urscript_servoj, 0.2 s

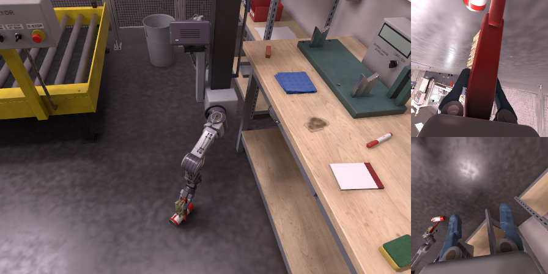R joints 156 -5 -112 113 -67 -68 -7, 98 -461 717, 0 0 -100, -65 -76 0, 69. L joints 78 52 20 108 10 73 -1, 255 431 246, 48 57 -67, -76 65 0, 29. Torso joints 11. Base. Camera 286 1214 1658, -13 -67 -73, -99 15 4
servoj([2.7227, -0.0911, -1.9488, 1.9740, -1.1729, -1.1851, -0.1234]) # right
rq_move(11) # right
servoj([1.3576, 0.9143, 0.3407, 1.8820, 0.1785, 1.2737, -0.0151]) # left
rq_move(152) # left
set_torso([0.011])
set_base([0.000, 0.000, 0.0000])

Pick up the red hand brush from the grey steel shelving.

servoj([2.7232, -0.0911, -1.9479, 1.9741, -1.1731, -1.1852, -0.1224]) # right
servoj([1.3683, 0.8729, 0.3696, 1.8819, 0.1965, 1.2647, -0.0403]) # left
rq_move(183) # left
